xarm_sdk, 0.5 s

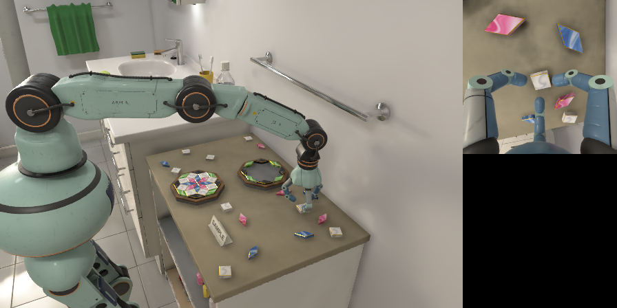R 656 -218 23, 0 1 -100, 59 -81 -1, 44, tips 0 -30 133, 26 15 132, -26 15 132. Base. Camera 73 -918 732, 37 78 -51, 90 -43 -1
arm.set_servo_cartesian([656.0, -217.7, 23.5, -179.4, -0.4, 36.2])
arm.set_gripper_position(263)
arm.move_thumb(0.0, -30.4, 132.7)
arm.move_index(25.7, 14.7, 132.2)
arm.move_middle(-26.0, 14.7, 132.2)
base.move(0.0, 0.0, 0.0)

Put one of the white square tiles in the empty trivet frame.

arm.set_servo_cartesian([655.7, -218.5, 17.0, -179.7, -0.4, 36.1])
arm.move_thumb(0.0, -30.5, 132.8)
arm.move_index(25.8, 14.8, 132.1)
arm.move_middle(-26.1, 14.8, 132.1)
base.move(-0.1, 0.0, 0.0)
